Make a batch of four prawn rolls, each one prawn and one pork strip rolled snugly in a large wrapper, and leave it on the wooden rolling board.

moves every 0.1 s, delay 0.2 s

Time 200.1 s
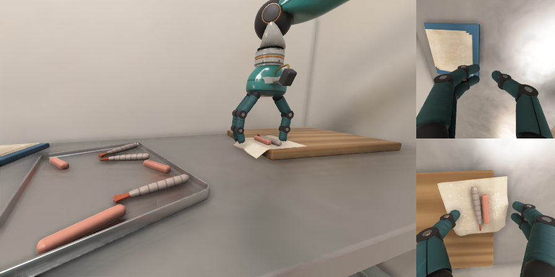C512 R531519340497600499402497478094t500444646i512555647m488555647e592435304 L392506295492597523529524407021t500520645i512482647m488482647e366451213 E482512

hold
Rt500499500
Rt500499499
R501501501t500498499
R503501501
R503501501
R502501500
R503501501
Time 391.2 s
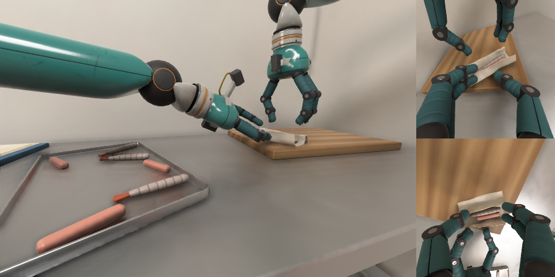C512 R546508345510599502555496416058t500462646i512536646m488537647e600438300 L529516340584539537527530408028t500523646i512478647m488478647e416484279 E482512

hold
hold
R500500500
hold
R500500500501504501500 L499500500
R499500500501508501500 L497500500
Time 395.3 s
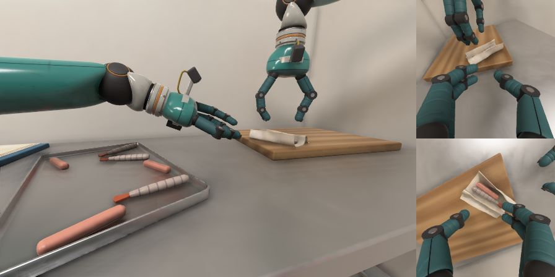C512 R544507346499600500403499524058t500462646i512536646m488537647e600435298 L512515337590538521512525404028t500523646i512478647m488478647e406496271 E482512

R501502500500519500500
R501503500500518500500
R500504500500518500500
R500505500500518500500
R500505500500518500500
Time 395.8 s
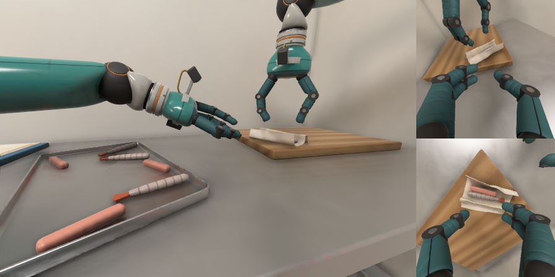C512 R544509346499600500418499557058t500462646i512536646m488537647e601436298 L512514337590538521512525404028t500523646i512478647m488478647e406496271 E482512

R500506500500518500500
R499506500500518500500
R499505499499515500500
R500504499499510500500
R500502500500505500500
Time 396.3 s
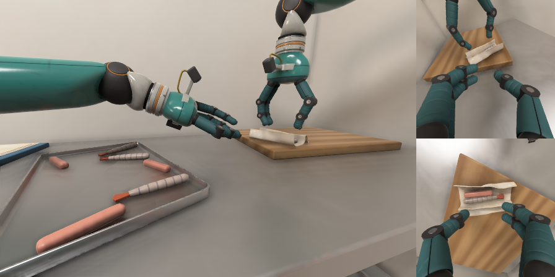C512 R544512346499600500441499580058t500462646i512536646m488537647e600436299 L512514337590538521512525404028t500523646i512478647m488478647e406496271 E482512

hold
hold
R499501500500500500500
R499502500
R500503500e498497500
R501504501
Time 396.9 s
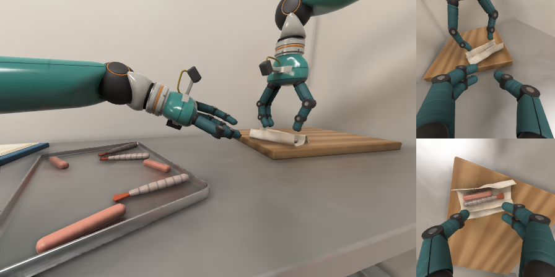C512 R544512346499600500445499583058t500462646i512536646m488537647e600436299 L512514337590538521512525404028t500523646i512478647m488478647e406496271 E482512

R502504501
R502504501
R502503501
R502503501
R503502501
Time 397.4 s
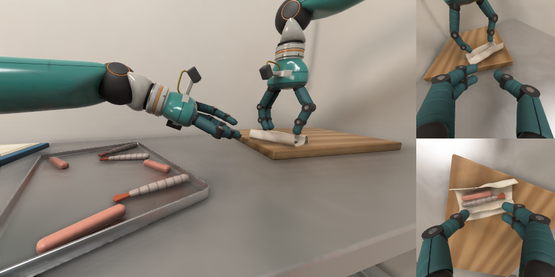C512 R545514346499600500444499583058t500462646i512536646m488537647e600436299 L512515337590538521512525404028t500523646i512478647m488478647e406496271 E482512

R503502502
R503502502
R503502502
R502502503
R501502503
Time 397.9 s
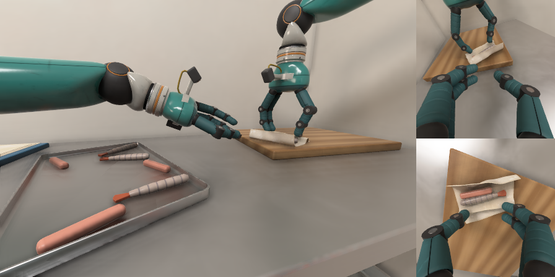C512 R546516347499600500444499583058t500462646i512536646m488537647e600437299 L512515337590538521512525404028t500523646i512478647m488478647e406496271 E482512

R501503502
R501503502
R502503502
R502504502
R502504502
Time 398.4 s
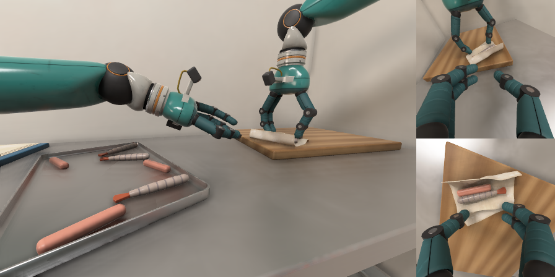C512 R547517349499600500445500583058t500462646i512536646m488537647e600438300 L512515337590538521512525404028t500523646i512478647m488478647e406496271 E482512

R501504501
R501503501
hold
R501502500
Ri500501501
